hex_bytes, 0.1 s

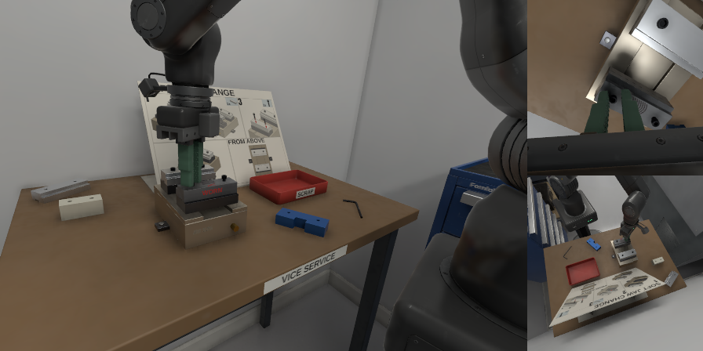R -116 153 433, 0 100 0, 31 0 95, 15. Camera 265, 2 31 95, 100 -7 0

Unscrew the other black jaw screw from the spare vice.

7D77E67FC800800800E07
